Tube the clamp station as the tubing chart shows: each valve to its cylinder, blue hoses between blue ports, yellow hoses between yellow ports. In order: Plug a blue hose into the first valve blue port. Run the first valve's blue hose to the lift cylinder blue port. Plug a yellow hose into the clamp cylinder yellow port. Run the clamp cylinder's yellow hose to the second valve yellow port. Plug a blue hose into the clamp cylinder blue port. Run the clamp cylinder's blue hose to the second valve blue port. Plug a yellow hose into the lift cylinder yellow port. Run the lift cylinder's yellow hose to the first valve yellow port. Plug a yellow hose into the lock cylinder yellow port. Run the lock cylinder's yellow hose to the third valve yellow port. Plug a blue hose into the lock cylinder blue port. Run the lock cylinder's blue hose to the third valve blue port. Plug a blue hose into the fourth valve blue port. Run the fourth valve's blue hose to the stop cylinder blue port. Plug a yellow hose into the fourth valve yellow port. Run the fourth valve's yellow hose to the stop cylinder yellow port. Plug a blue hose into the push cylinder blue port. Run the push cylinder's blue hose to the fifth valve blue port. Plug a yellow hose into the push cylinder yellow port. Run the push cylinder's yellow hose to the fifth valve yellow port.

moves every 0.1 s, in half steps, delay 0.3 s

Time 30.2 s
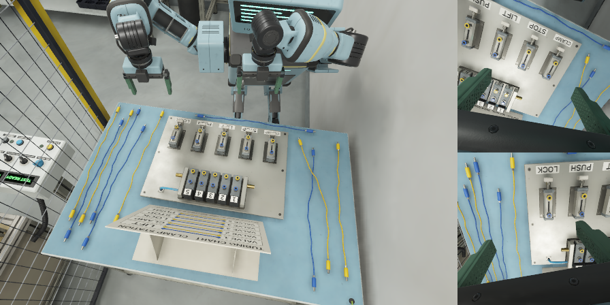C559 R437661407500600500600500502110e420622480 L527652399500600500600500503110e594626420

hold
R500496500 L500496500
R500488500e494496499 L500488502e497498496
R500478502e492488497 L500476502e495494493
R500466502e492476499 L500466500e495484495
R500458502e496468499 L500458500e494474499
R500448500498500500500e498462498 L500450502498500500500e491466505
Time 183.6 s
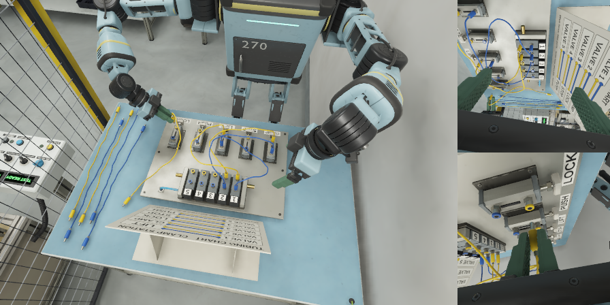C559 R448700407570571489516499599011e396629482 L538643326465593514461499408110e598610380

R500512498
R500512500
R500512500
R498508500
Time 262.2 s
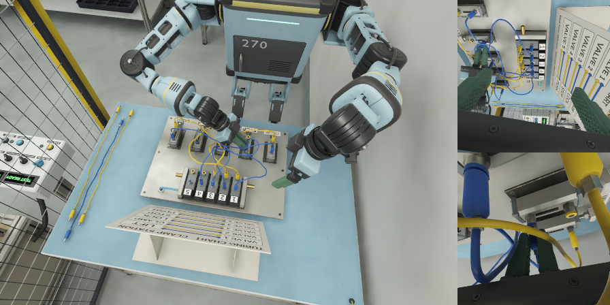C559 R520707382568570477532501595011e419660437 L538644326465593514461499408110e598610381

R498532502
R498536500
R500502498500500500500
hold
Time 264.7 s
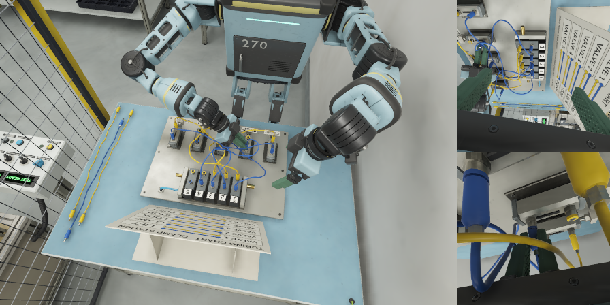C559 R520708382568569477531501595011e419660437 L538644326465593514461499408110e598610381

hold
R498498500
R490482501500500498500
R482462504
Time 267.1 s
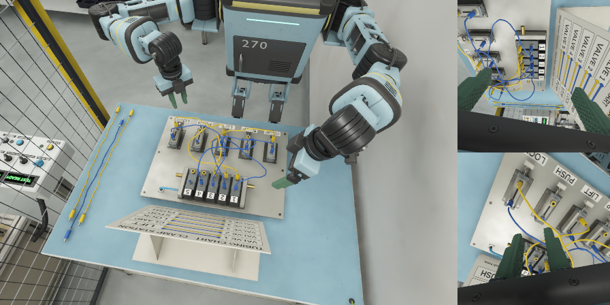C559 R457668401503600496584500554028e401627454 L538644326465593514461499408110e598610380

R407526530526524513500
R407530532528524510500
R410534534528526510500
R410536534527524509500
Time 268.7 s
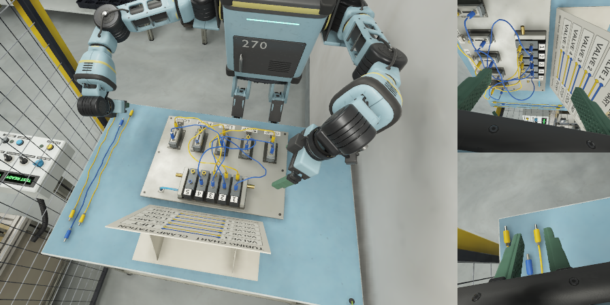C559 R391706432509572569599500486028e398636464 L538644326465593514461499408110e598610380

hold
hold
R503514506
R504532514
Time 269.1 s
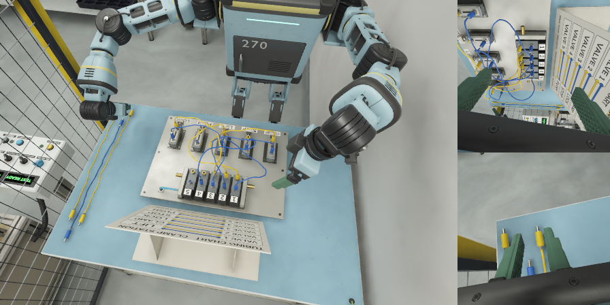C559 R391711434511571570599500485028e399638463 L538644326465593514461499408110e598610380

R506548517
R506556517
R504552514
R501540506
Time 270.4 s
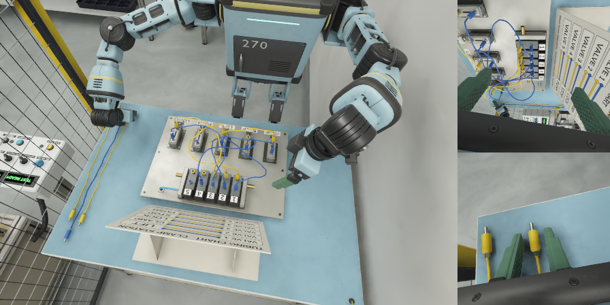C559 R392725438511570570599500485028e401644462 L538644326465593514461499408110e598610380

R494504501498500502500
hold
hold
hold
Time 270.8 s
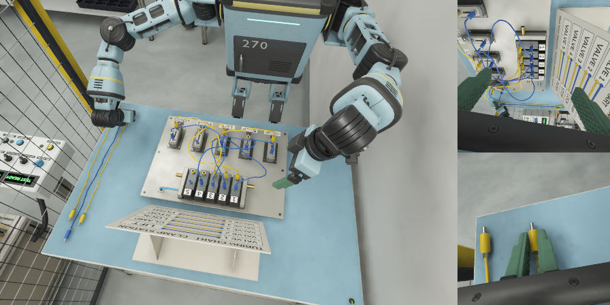C559 R393725438511570570599500485012e401644462 L538644326465593514461499408110e598610380

hold
R496498503
R496488503
R498466500498500500500
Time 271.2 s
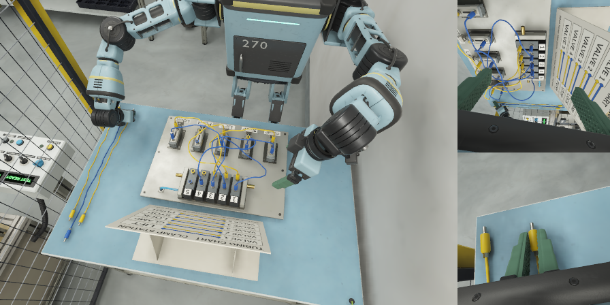C559 R393725438511571570599500484011e401644462 L538644326465593514461499408110e598610380

R500444500494498501500
R504424503490494501500
R505412505484490500500
R505404509480488501500
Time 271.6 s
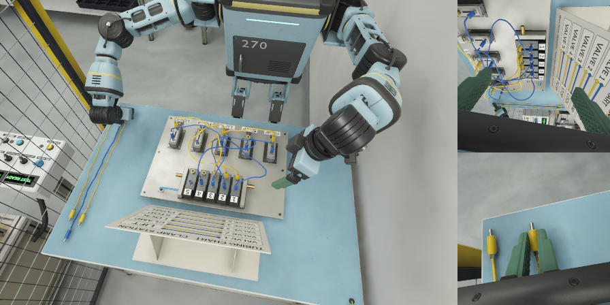C559 R392721438510572569599501485011e400642464 L538644326465593514461499408110e598610380

R508402511480488501500
R510400513480486501500
R508400515480486499500
R508400515480488499500
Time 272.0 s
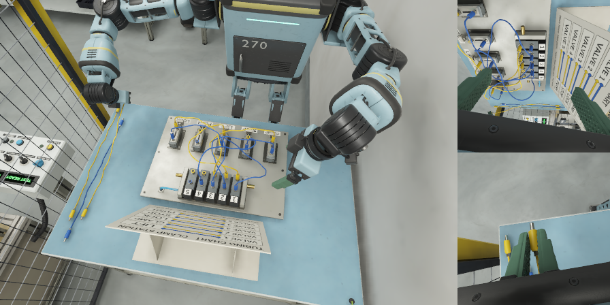C559 R393701439504580559600501493011e396632477 L538644326465593514461499408110e598610380

R508400515479488497500
R510406515479488497500e508488558
R510410513480488499500e511490551
R518414500479488497500e509478535
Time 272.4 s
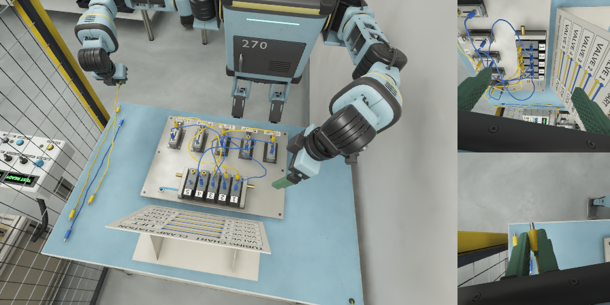C559 R395680443498589546600501503011e396623492 L538644326465593514461499408110e598610380

R529418488479486497500e507470519
R543436462477486497500e501476494
R559464440477486495500
R567494423477484493500
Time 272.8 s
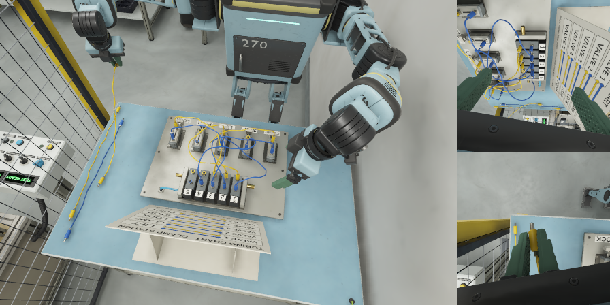C559 R398660444496595531599500512011e399619503 L538644326465593514461499408110e598610381

R567512414475484491500
R567522414475484491500
R567526414473484491500
R567528413473484491500
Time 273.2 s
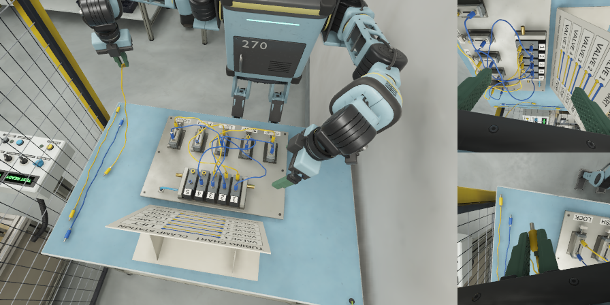C559 R411654431496599513597500524011e398618498 L538644326465593514461499408110e598610380

R569528412475484491500
R569528412474484489500
R567530413474484487500
R567530414474484487500e507522445
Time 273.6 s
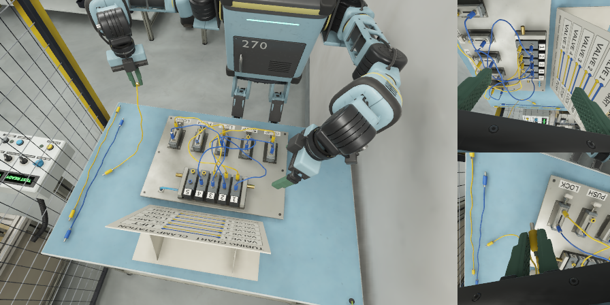C559 R425659412502600494594500535011e396623486 L538644326465593514461499408110e598610380

R567528414476484487500e509522444
R569526414476484487500
R572530418476484487500
R574530420476484485500
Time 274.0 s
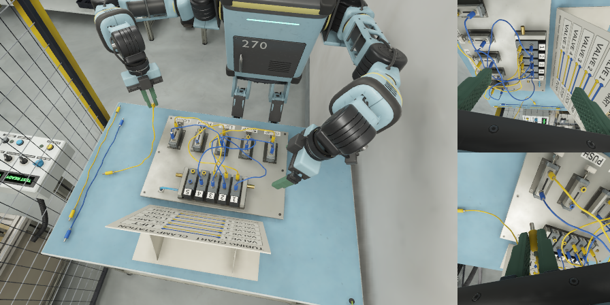C559 R440665394512597477589500546011e396629473 L538644326465593514461499408110e598610380

R577526423476484485500
R579528425478484485500
R581530427478484483500
R576540432480484483500
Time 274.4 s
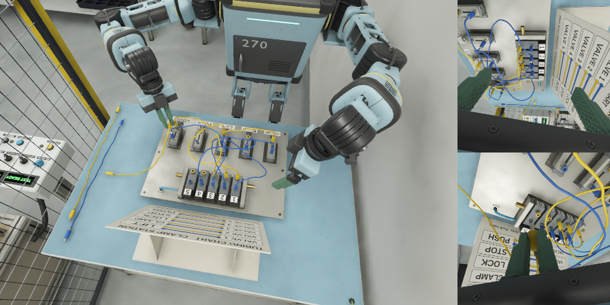C559 R455671376525590464582500557011e399635461 L538644326465593514461499408110e598610381

R569550439480484483500e528542464
R554566453482486484500
R538578467484490486500
R520576483489494491500
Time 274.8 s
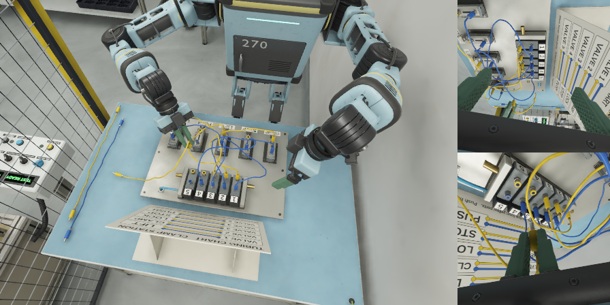C559 R472677361541579455575499566011e405645449 L538644326465593514461499408110e598610381

R507568493494496497500
R502550498
R500530500
R498514500500500500500
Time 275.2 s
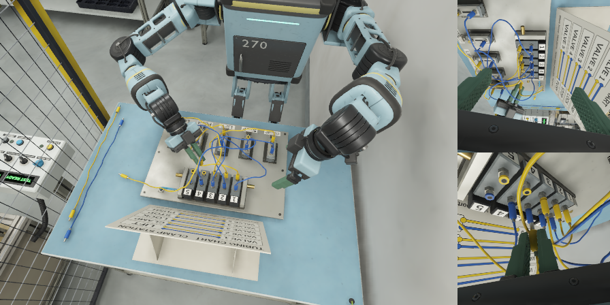C559 R479692355550571451570500571011e410654447 L538644326465593514461499408110e598610381

hold
hold
hold
R502516500
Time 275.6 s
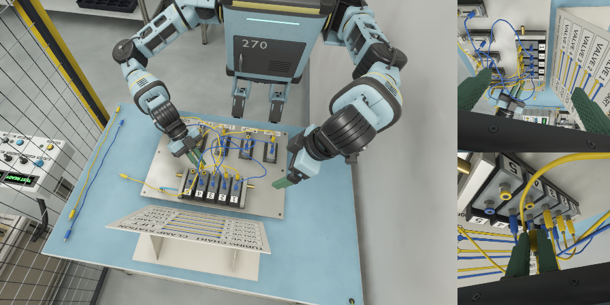C559 R479698354551570451570500572011e411657447 L538644326465593514461499408110e598610381

R504528499
R502528500
R500518500
R500516500
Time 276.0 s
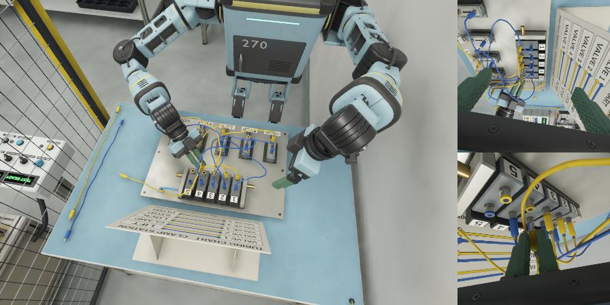C559 R480700354551571451569500572011e411658447 L538644326465593514461499408110e598610381

R500514500
R500512500
R500512500
hold
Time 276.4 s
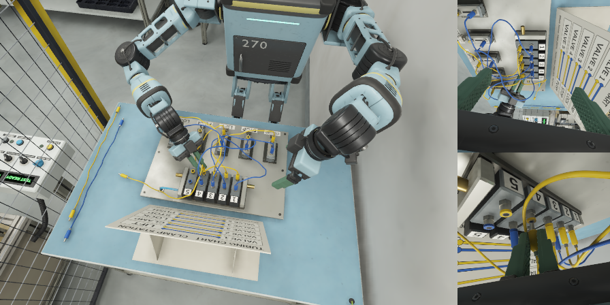C559 R480704354551570451570500572011e412660448 L538644326465593514461499408110e598610381

hold
hold
R498510500
R498514500
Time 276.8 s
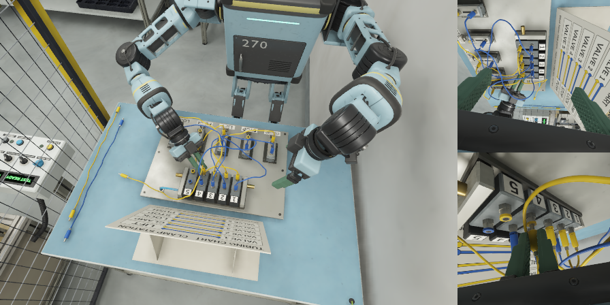C559 R480705354551570450570500572011e412660448 L538644326465593514461499408110e598610381

R498518500
R498520500
R498522500
R498526500
R500530500
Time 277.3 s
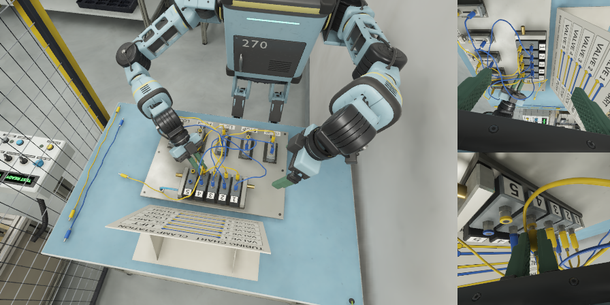C559 R480706354552570450570500572011e413661448 L538644326465593514461499408110e598610381

R498534500
R500502498500500500500 L499502496
R498502498502500502500
hold
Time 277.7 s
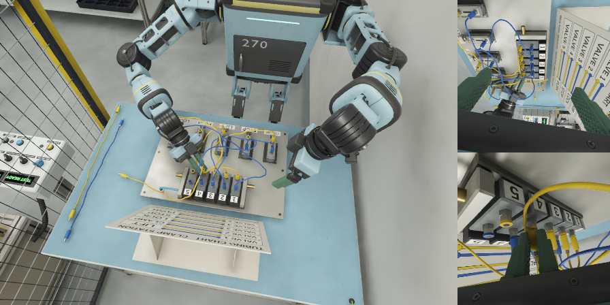C559 R480707354552569449570500572012e413662448 L538644326465593514461499408110e598610381

hold
hold
hold
R498500500502502502500
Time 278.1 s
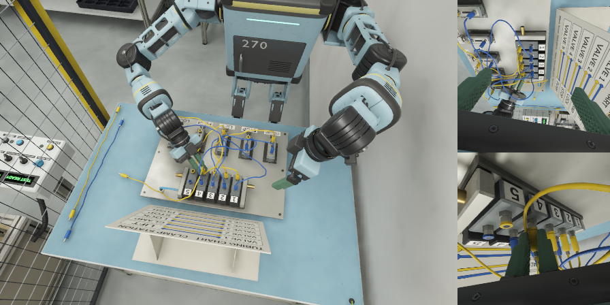C559 R480707354552569450569500572011e413662448 L538644325465593514461499408110e598610380

R498498500
hold
hold
R498498500500500500517
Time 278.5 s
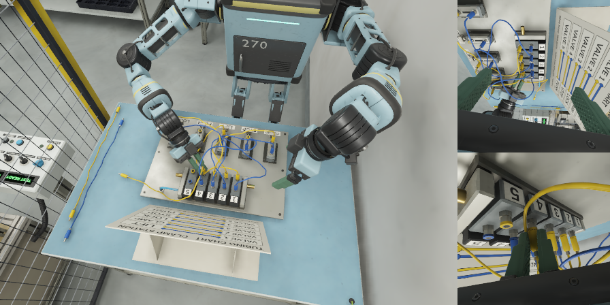C559 R480707354551570450570500572011e413661448 L538644325465593514461499408110e598610381

hold
hold
hold
R500496502
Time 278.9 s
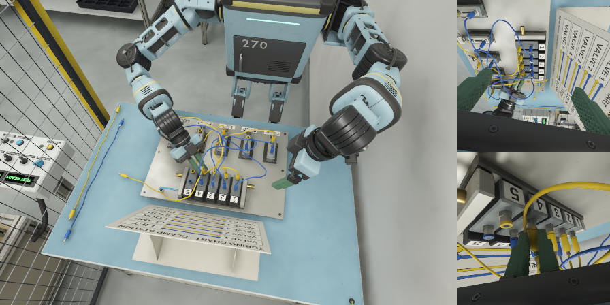C559 R480707354551570450570500572020e413661448 L538644325465593514461499408110e598610381

R495482507
R485464512500500502500
R480440517505498505500
R480420519509496509500
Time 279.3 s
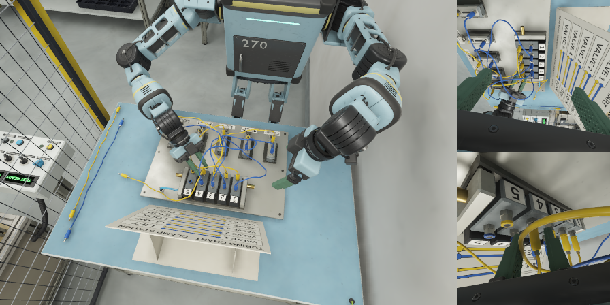C559 R480707354551570450570500572028e413661448 L538644325465593514461499408110e598610381

R484414514516494516500
R485416508521490523500
R484420500524490527500
R475426493526490529500 L500500500
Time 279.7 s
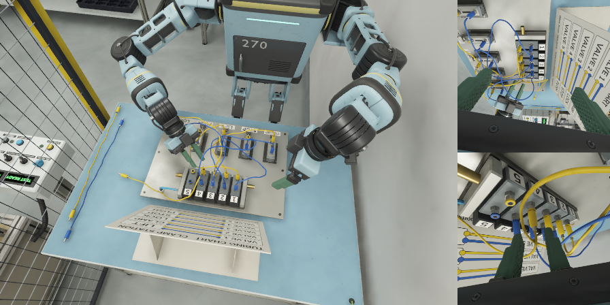C559 R476695358549574453569500572028e409655449 L538644325465593514461499408110e598610381

R462436485526490529500
R449446478524488531500
R438462474522488531500e529450448
R432476473522490531510e530454452
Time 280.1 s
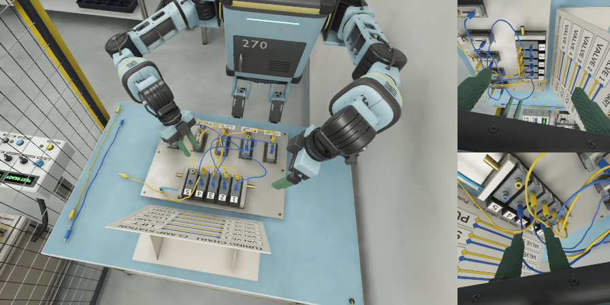C559 R472678359536588469564500577028e411645439 L538644325465593514461499408110e598610381

R426494473522490531500e531464458
R424510478522490531500
R423520484521490534500
R426534490519490534500
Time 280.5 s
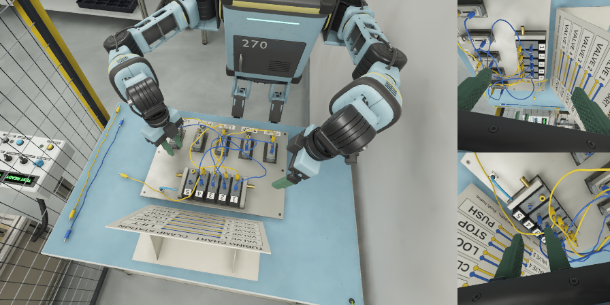C559 R459669354518598488558500582035e417635428 L538644326465593514461499408110e598610381

R429546495519490534500
R431554499519490534500
R434558501517490534500
R436560504515488534500
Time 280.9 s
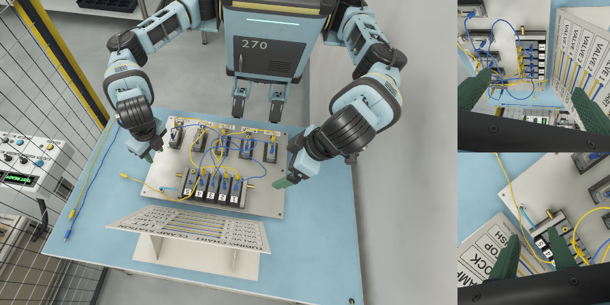C559 R443673350495600504552499586038e423631421 L538644326465593514461499408110e598610380

R436560506515488534500
R437562508515490536500
R441564512515490536500
R442566516515490534500e519526493
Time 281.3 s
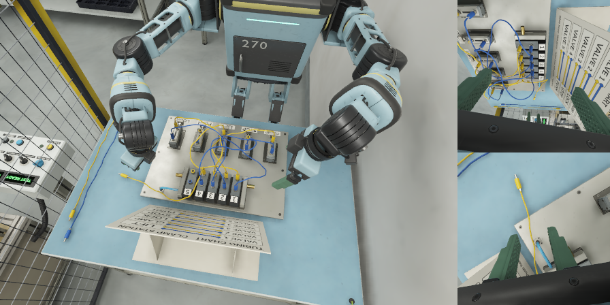C559 R429685350470594515545500589038e427633417 L538644326465593514461499408110e598610380

R442566520512490533500
R446562521510490529500
R458554522507494519500
R470538514503498510500
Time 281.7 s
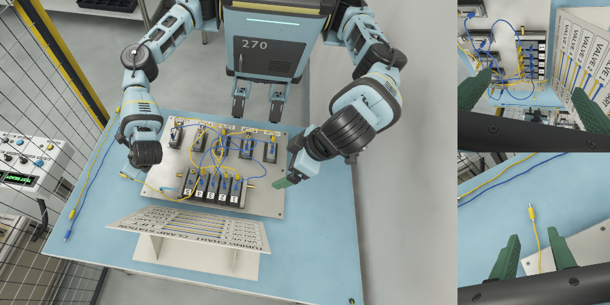C559 R416698353446581523539499592038e432639415 L538644326465593514461499408110e598610380

R485518508
R496508503
hold
hold
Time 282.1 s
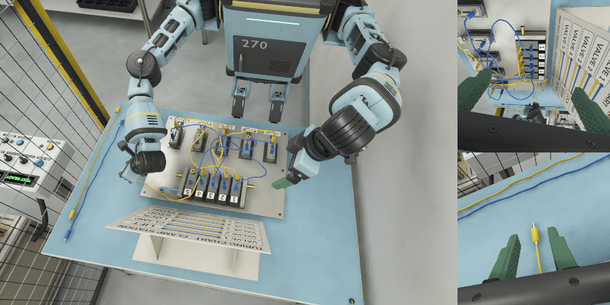C559 R406709357434571525535500594038e433645416 L538644326465593514461499408110e598610381

R496508501500500500490
R488520502
R480536503500502500500
R476546503500504500500
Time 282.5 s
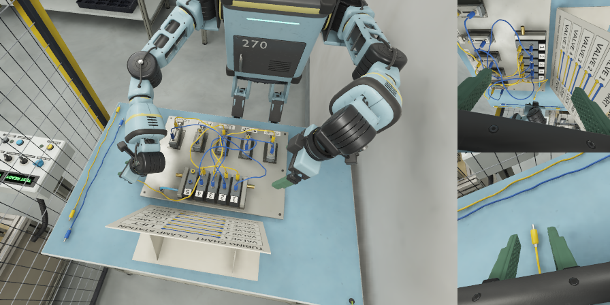C559 R406710358434571525535500594038e433646416 L538644326465593514461499408110e598610381

R478548503500504500500
R486542502
R494532501
R498524500
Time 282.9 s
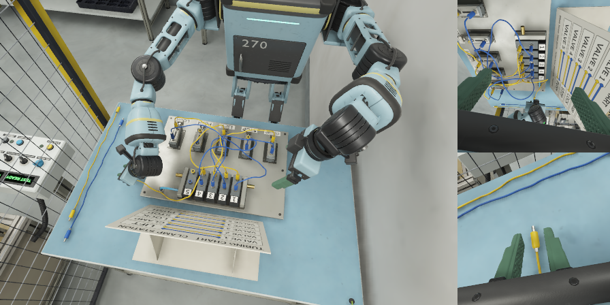C559 R402717358434571526536499593028e436650415 L538644326465593514461499408110e598610381

R500514500
R500508500
R500504500
R500504500
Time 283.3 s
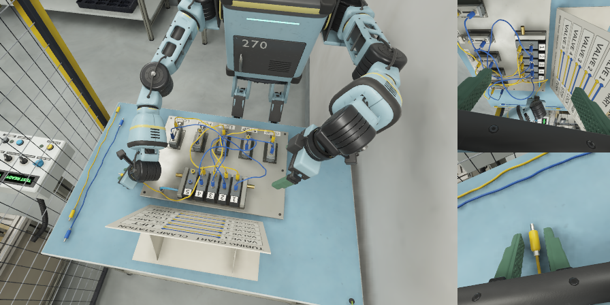C559 R400725358434571526537500593028e442654414 L538644326465593514461499408110e598610381

R500504500500500500500
hold
R500504500500500500472
hold
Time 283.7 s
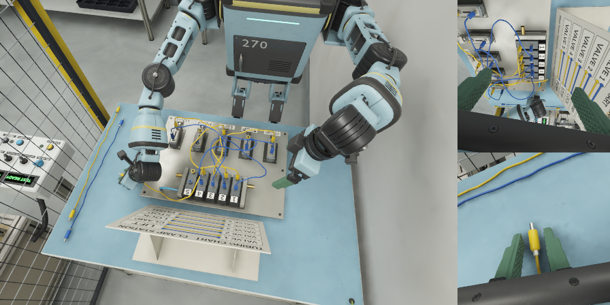C559 R400725358434570526537500593028e443655414 L538644326465593514461499408110e598610381

hold
hold
hold
hold
R498498500
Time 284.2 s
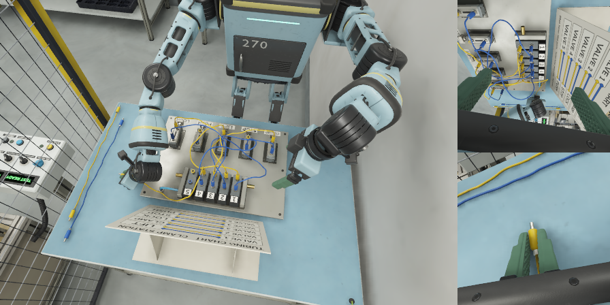C559 R400725358434570526537500593011e443655414 L538644326465593514461499408110e598610381

R498488500
R500466500500502498500
R506446501497502494500
R512426502494500489500e434446523
R521416505494500483500e431440527
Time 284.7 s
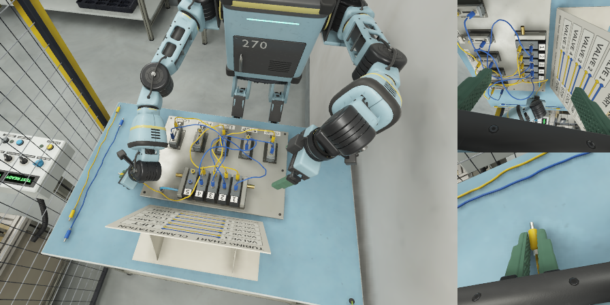C559 R400724358434570526537500593011e441654414 L538644325465593514461499408110e598610381

R531408506493500479500e439442528
R541408509493500477500e449450529
R547406508493500477500e459452526
R552408509493500477500
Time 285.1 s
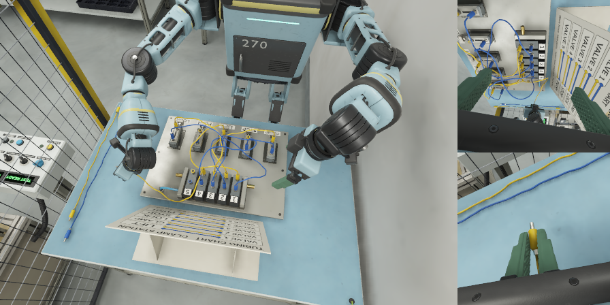C559 R403708359441577523537501593011e429644419 L538644326465593514461499408110e598610381

R554410509493500477500
R555408507493500477500
R560414510493500475500e484458514
R567418515493500475500e484442516
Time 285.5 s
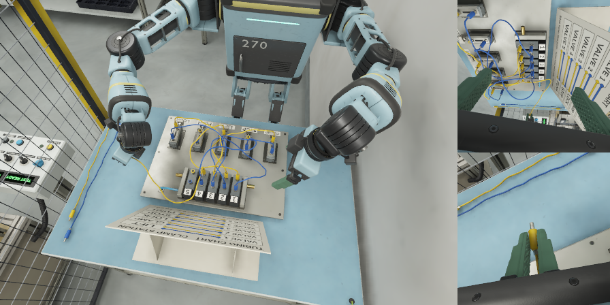C559 R414688361454587517536501593011e419634425 L538644326465593514461500408110e598610380

R575430520491500475500e486444516
R586442525491500475500e488452518
R595460532492500473500e490470515
R600474537492500473500e490488513
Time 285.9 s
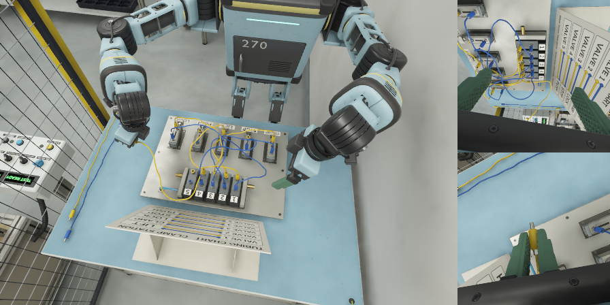C559 R427669363470595511536500593011e415625428 L538644326465593514461499408110e598610380

R604488539492500473500e490502513
R604492541492500473500
R606492541490498473500 L500498500
R606498543492498473500
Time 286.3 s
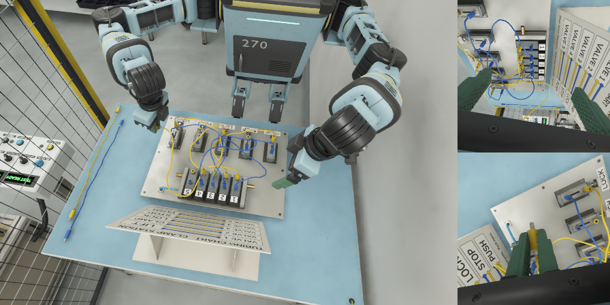C559 R447662371488599504535500594011e413618432 L538644326465593514461500408110e598610381

R606496541492500473500
R606496543492500471500
R606496543490500471500
R606496543490498473500
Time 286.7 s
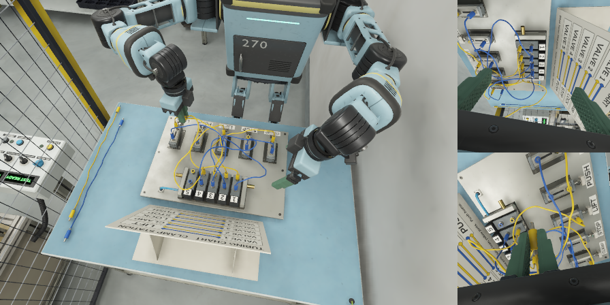C559 R469660379506600497534500594011e411620434 L538644326465593514461499408110e598610381

R606498541492498473500
R606502541492500471500
R604512537492500471500
R599524533490498473500
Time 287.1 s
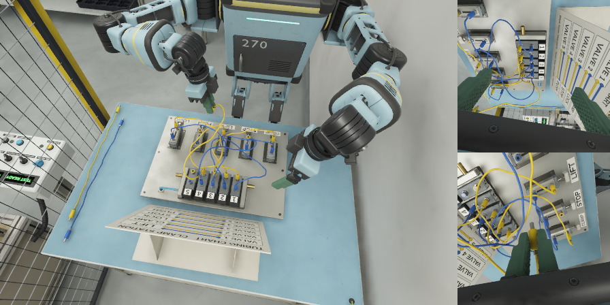C559 R491659388525596490534501594011e412622432 L538644326465593514461499408110e598610381

R584548523490498473500e514544486
R568570513492498473500
R547588504492500473500
R530596496491500475500
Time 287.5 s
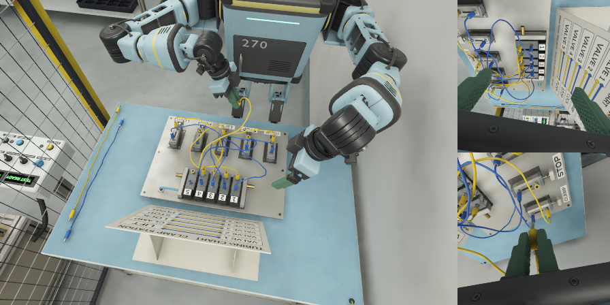C559 R512663396543589484533500594011e416628428 L538644326465593514461499408110e598610381

R516598496491500479500
R510594497494500483500
R504580497496500488500
R502564500
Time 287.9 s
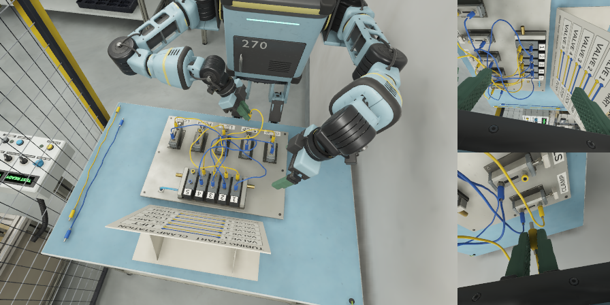C559 R521682396559578480533500595011e416643430 L538644326465593514461499408110e598610380

R500542500
R500524500
R500510500
hold
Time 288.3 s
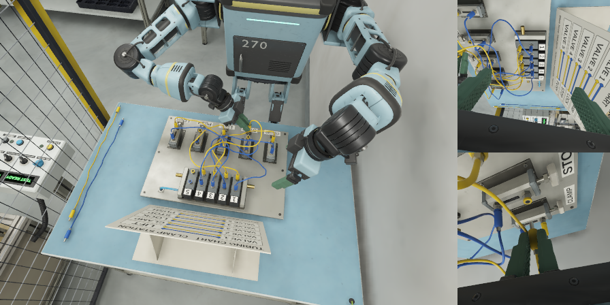C559 R522697396564574478532499595011e416654436 L538644326465593514461499408110e598610380

hold
R502514498e502498498
R502524498
R502524498
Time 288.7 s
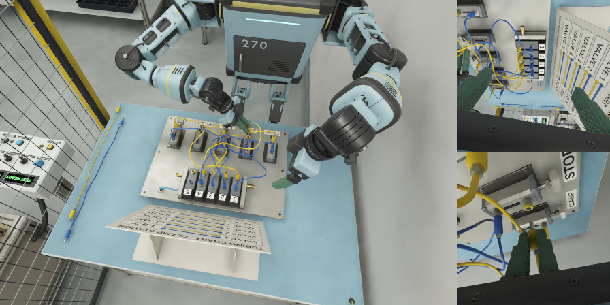C559 R522699396564574478533500595011e416655437 L538644326465593514461499408110e598610380

R500520500
R500516500
R500514500
R500512500
